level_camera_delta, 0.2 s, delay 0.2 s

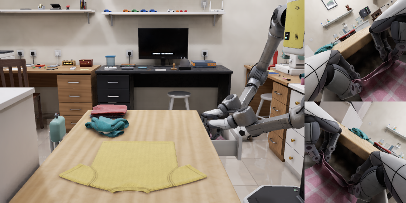R 284 545 1538, -32 93 -18, -91 -36 -21, 0, tips 16 38 134, 24 51 135, 7 51 135, -11 50 131. L 282 544 1426, -32 93 19, 90 36 -24, 0, tips 16 -38 134, 25 -51 135, 6 -50 135, -11 -49 131. Base. Camera 1222, 0 24 97, 100 0 0

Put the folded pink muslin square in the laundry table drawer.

R496507501500500502500t501513496i498492497m499497498r500501500 L493507499502501501500t502485495i497508497m500504498r500497501
